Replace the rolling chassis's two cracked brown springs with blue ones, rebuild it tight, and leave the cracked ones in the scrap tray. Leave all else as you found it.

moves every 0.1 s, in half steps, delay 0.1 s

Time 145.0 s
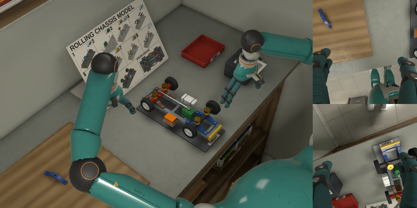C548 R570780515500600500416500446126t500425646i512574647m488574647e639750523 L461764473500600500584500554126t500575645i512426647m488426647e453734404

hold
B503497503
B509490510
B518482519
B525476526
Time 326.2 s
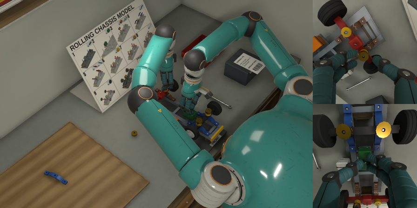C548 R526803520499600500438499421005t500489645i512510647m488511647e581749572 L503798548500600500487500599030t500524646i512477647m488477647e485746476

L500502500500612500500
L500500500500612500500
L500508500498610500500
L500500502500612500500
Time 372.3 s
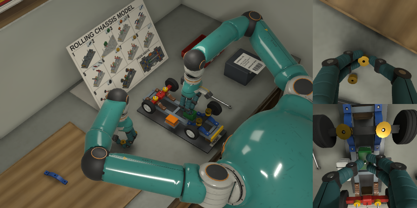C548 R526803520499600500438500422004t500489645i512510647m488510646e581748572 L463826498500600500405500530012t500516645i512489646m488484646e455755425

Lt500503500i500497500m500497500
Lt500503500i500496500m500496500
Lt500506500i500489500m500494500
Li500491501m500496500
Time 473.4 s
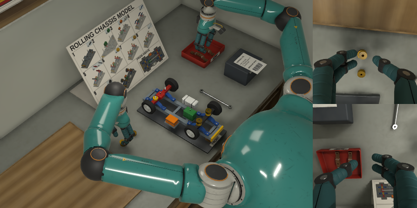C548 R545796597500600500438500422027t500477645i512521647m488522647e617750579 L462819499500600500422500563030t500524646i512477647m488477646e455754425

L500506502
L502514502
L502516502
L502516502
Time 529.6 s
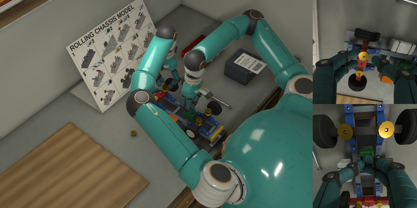C548 R527804521500600500438500422000t500491644i512504643m488505643e581747572 L504798547500600500592500460026t500522645i512479646m488479647e484750476

L498502502500388500500
Ri500501501m500501501 L498498502500390500500
Rt500505498 L498500502500388500500
L498500502500390500500
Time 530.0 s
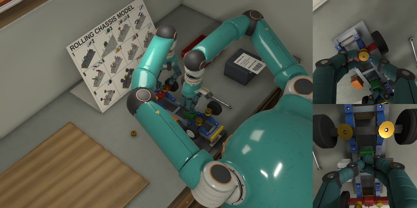C548 R527804521500600500438500422000t500491644i512504643m488505643e581747572 L504798548500600500591500541026t500522645i512479646m488479647e485748476

L496502502500388500500
L494502502500388500500
L494500502500390500500
L496500500500388500500
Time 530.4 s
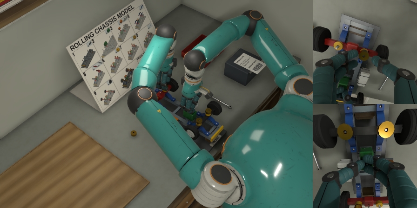C548 R527804521500600500438500422000t500491644i512504643m488504643e581747572 L504798548500600500531500595026t500522645i512479646m488479647e485747476

Rm500500501 L496500500500388500500
L496500500500390500500
L496502498500390500500
L498502498500390500500
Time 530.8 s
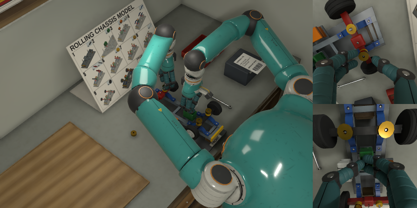C548 R527804521500600500438500422000t500491644i512504643m488504643e581747572 L503798548500600500450500587026t500522645i512479646m488479647e485745476

L498502498500388500500e502484496
L498500498500388500500
Rt500505499i500502501m500501501 L498500498500388500500
L498500498500390500500
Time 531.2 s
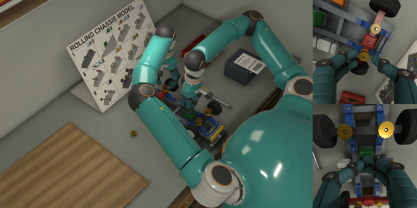C548 R527804520500600500438500422000t500491644i512504643m488504644e581748572 L503799548500600500402500522026t500522645i512479646m488479647e486742475

L498504498500388500500
Rt500504499m500502501 L498506500500388500500
Rt500503499i500503501 L500508498500392500500
Rt500502499m500503501 L500506498500414500500
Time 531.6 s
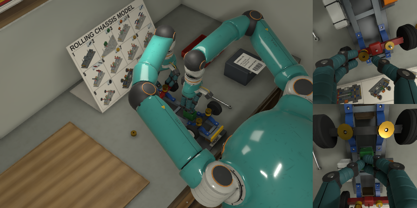C548 R527804521500600500438500422000t500491644i512504643m488504644e581747572 L503799547500600500418500442026t500522645i512479646m488479647e486740475

Ri500503502 L498504498500436498500
Rt500503499m500502501 L498508500502464498500
Rt500506498i500500501m500500501 L500514500
Rt500508497i500499500m500498500 L500512500
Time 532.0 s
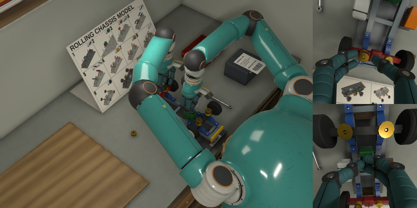C548 R527804521500600500438500422000t500491644i512504643m488504643e581748572 L503800547501600500455500411026t500522645i512479646m488479647e486739474

hold
Rm500499500
Rt500507498i500500501
Rt500506498i500501501m500501501
Rt500505498
Ri500502501m500502501 L498502500
Rt500504499 L496502500
Rt500503499m500503501
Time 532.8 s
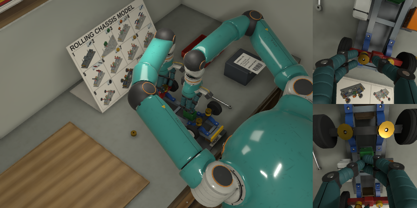C548 R527804521500600500438500422000t500491644i512504643m488503643e581748572 L503802547501600500455501410026t500522645i512479646m488479647e486739474

Rt500504499
Lt500501501
hold
Rt500505498i500501501m500501501 Lt500496500i500505500m500505500
Lt500495500
Lt500495500m500505500
Rt500506498 Lt500495500i500502500m500505500
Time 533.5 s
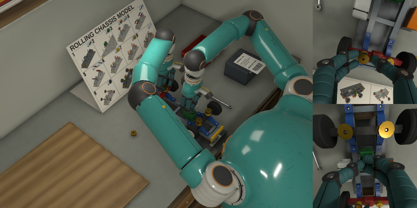C548 R527804521500600500438500422000t500491643i512504643m488504643e581748572 L503802547501600500456501410020t500519645i512482647m488482647e486739474

Lt500495500i500499500m500505500
Lt500497499i500503499m500503499
Lt500489495i500510496m500509496
Lt500483491i500516494m500514493
Lt500486494i500512496m500511496
Lt500486494i500512496m500512496
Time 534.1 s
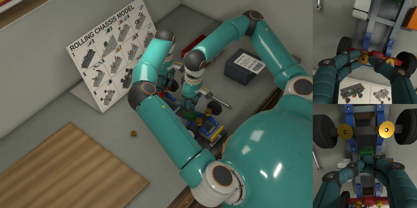C548 R527804521500600500438500422000t500491643i512504643m488504643e581748572 L503802547501600500455501410013t500514645i512484646m488485646e486739474

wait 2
L498500502498518500500m500512495
L498500502498540500500
L498500502500562500500
L496500500502580500500
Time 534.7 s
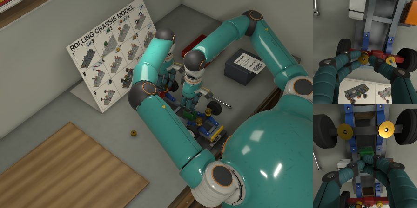C548 R527804521500600500438500422000t500491643i512504643m488504643e581748572 L503802547500600499443500418013t500515645i512484646m488485646e486740475

L498500502500588500500
L498500502500588500500
L498500502500590500500t500485493
L498500502500590500500
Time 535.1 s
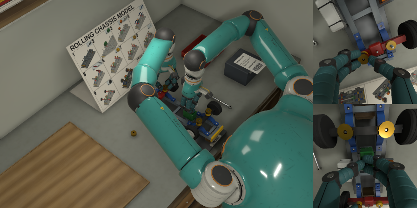C548 R527804521500600500438500422000t500491643i512504643m488504643e581748572 L503802547500600500406500466013t500515645i512485646m488485646e485742475

L498500502500588500500m500512495
L498500502500590500500
L498500502500590500500
L500500502500590500500
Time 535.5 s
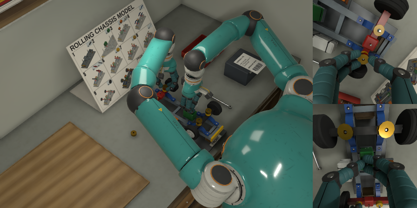C548 R527804521500600500438500422000t500491643i512504643m488504643e581748572 L503802548500600500405500532012t500515645i512485646m488485646e485745475

L500500502500590500500t500484493i500513496m500513495
L500500500500590500500t500483492
L500500500500590500500i500513495m500514495
L500500500500590500500t500482491i500514494m500515494
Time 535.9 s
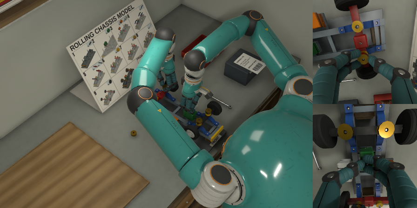C548 R527804521500600500438500422000t500491643i512504643m488504643e581748572 L503802548500600500445500584012t500514645i512485646m488485646e485747476

L500500498500590500500t500480490i500515494e500500500
L496500498500590500500i500517493m500512495
L496500498500588500500
Rt500504499 L496502498500586500500t500481491i500518493
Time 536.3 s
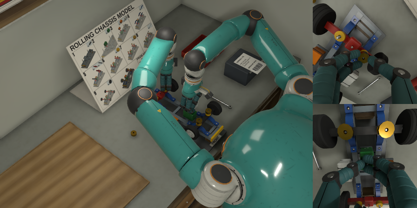C548 R527804521500600500438500422000t500491644i512504643m488504643e581747572 L504802548500600500509500600011t500514645i512483647m488488646e485747476

L496500498500572500500
Ri500502501m500502501 L494500499500552500500
L494502500500528500500
hold
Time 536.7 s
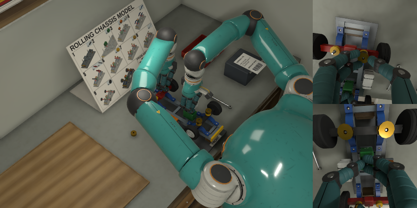C548 R527804521500600500438500422000t500491644i512504643m488504643e581747572 L505802548500600500557500582011t500514645i512483647m488489646e484749476

Li500520492m500509496
hold
Lt500486493i500516494m500506497
L492500501t500495498i500505498m500502499
L492498501t500501500i500499500m500499500
L492494503500504500500t500502500i500498500m500498500
L492490503500512500500t500502500i500498500m500498500
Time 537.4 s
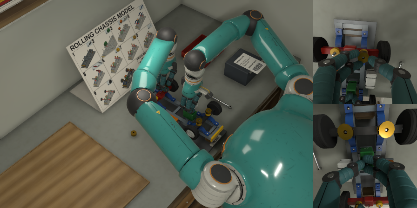C548 R527804521500600500438500422000t500492644i512504643m488504643e581747572 L505802548500600500561500579013t500515645i512481647m488489646e484749476

L494490500502534502500
L496494500500554500500i500501500
L498498500500540500500t500501500m500497500
L500500500500516500500t500501500m500496500
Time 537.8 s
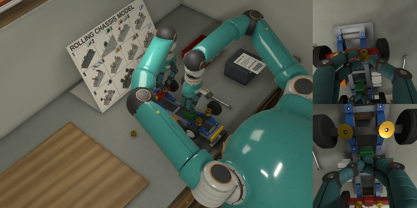C548 R527804521500600500438500422000t500491644i512504643m488504643e581747572 L504800548500600500578500562016t500517645i512480647m488487646e484748476

Lt500502501m500496501
Lm500497501
L498502500500506500500t500504501i500498500m500495501
L498502500500542500500
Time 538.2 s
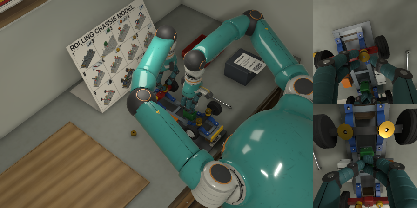C548 R527804521500600500438500422000t500492644i512504643m488504643e581747572 L504799548499600500582500557019t500519645i512481647m488483646e484748476

L500504500500578500500t500503500
L500506498500586500500
L498510498500572500500
L498512498500540498500
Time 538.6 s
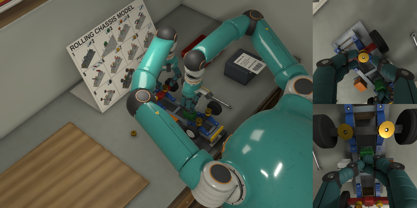C548 R527804521500600500438500422000t500492644i512504643m488504643e581747572 L504800548499600500599501514026t500522646i512479647m488479647e484750476

L498512500500514498500
L498508500
hold
hold
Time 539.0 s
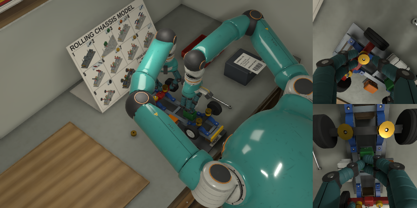C548 R527804521500600500438500422000t500492644i512504643m488504643e581747572 L504802547500600500600500496026t500522646i512479647m488479647e483751476

hold
Lt500480496i500520495m500511500
Lt500470490i500525490
Lt500474490i500525489
Lt500468481i500525488m500510498
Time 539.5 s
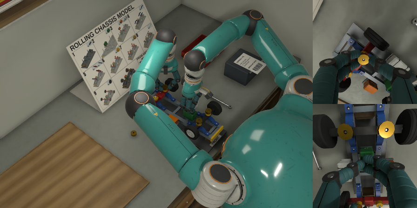C548 R527804521500600500438500422000t500492644i512504643m488504643e581747572 L504802547500600501600500496013t500514645i512485646m488484648e483751476

Lm500515496
hold
Li499524488m500517495
Li499524489
Li499523489
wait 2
L494500499500510500500
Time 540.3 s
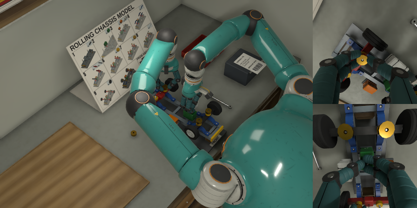C548 R527804521500600500438500422000t500492644i512504643m488504643e581747572 L505802548500600500600500496011t500512645i512485646m488483649e484751476

L494500500500518500500
L494502502500522500500
L494502502500524500500
L494500502500524500500
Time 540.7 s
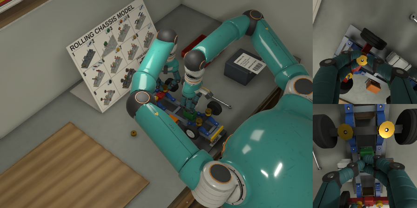C548 R527804521500600500438500422000t500492644i512504643m488504643e581747572 L505802548500600500599500485011t500512645i512485646m488483649e484751476

L494500502500524500500
L494502502500524500500
L494502502502522500500
L494500502502514500500
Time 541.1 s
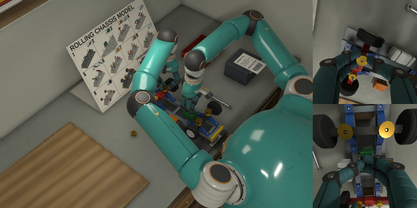C548 R527804521500600500438500422000t500492644i512504643m488504643e581747572 L505802548500600500595500468011t500512645i512486646m488482650e484752477

Lm500518494
hold
hold
L494502502500514498500
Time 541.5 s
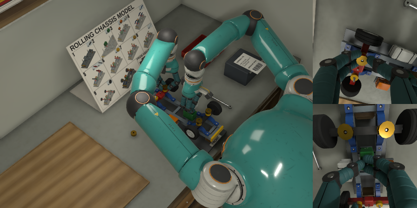C548 R527804521500600500438500422000t500492644i512504643m488504643e581747572 L505802548499600500593501463011t500512645i512486646m488482650e484752476

L494502504500526498500
L494500504500530500500
L494502504502530500500
L492502503502530500500
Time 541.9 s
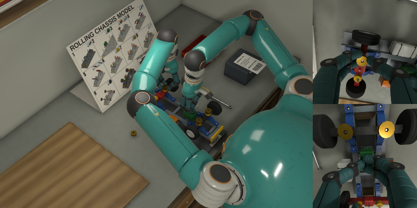C548 R527804521500600500438500422000t500492644i512504643m488504643e581747572 L505802548500600500585500448008t500511644i512492644m488480650e484752477

L490500501500526500500i500510495
L488500503500516500500i500507496m500522493
hold
Li500506496
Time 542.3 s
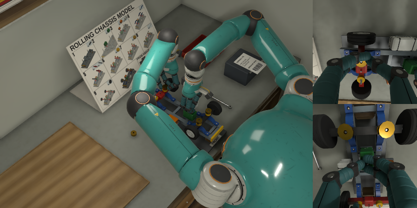C548 R527804521500600500438500422000t500492644i512504643m488504643e581747572 L506803547500600500577500436002t500510644i512503638m488479651e484752477

hold
Lt500479488i500504497m500517495
L488500503t500493497i500502499m500506499
L486498501t500501500i500499500m500499500
L486498501500490500500t500502500i500498500m500498500
L488500501500478500500t500502499i500496500m500496499
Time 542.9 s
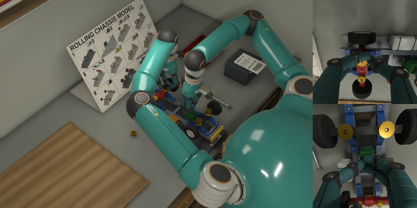C548 R527804521500600500438500422000t500492644i512504643m488504643e581747572 L505802547500600500577500436005t500513645i512504638m488478651e484752476

L490502499500470500500t500502499i500494501m500495499
L490502499500468500500t500508500i500480507m500496498
L490502499500470500500t500510501i500472510m500500498
L488502499500474502500t500506501i500466512m500503498
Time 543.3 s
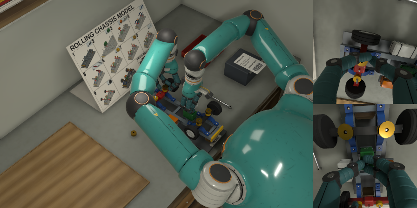C548 R527804521500600500438500422000t500492644i512504643m488504643e581747572 L505803547501600500588499453013t500518644i512503636m488474649e483752476

L486504501500484502500i500461512m500504498
Li500457512
Li500452511m500505498
Li500448511m500507498
